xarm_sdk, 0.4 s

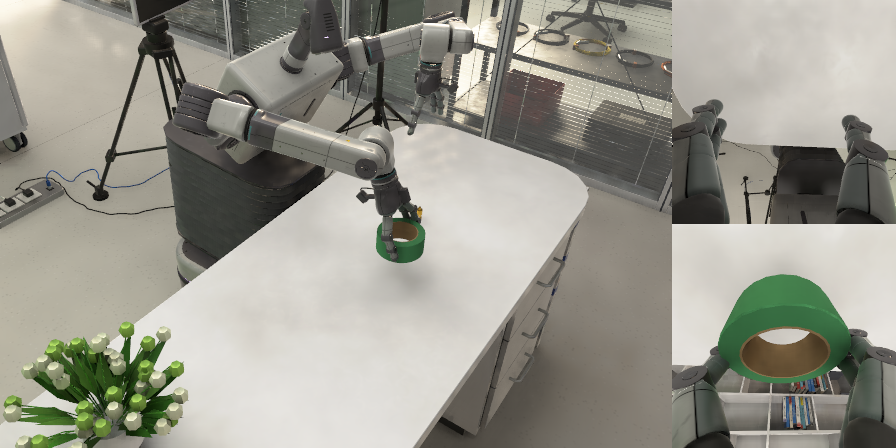R 767 -290 105, 36 5 -93, -16 99 -1, 95, tips 0 -56 146, 12 58 147, -12 53 147. L 563 151 152, 0 0 -100, 0 -100 0, 126, tips 0 75 145, 12 -74 147, -12 -74 147. Camera 1286 -1289 1030, -45 64 -62, 81 59 2
right.set_servo_cartesian([766.9, -290.5, 104.8, -179.5, 21.5, -170.9])
right.set_gripper_position(638)
right.move_thumb(0.0, -56.0, 145.9)
right.move_index(11.5, 58.1, 146.6)
right.move_middle(-11.5, 53.3, 146.9)
left.set_servo_cartesian([563.4, 151.3, 152.1, -179.9, 0.3, 0.0])
left.set_gripper_position(850)
left.move_thumb(0.0, 75.1, 145.4)
left.move_index(11.5, -74.1, 146.5)
left.move_middle(-11.5, -74.1, 146.5)

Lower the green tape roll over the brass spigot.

right.set_servo_cartesian([747.0, -195.4, 98.1, -179.9, 21.7, -159.8])
right.set_gripper_position(539)
right.move_thumb(0.0, -29.3, 145.5)
right.move_index(11.5, 28.2, 145.7)
right.move_middle(-11.5, 27.4, 145.9)
left.set_servo_cartesian([562.6, 151.0, 153.1, -179.9, 0.2, 0.0])
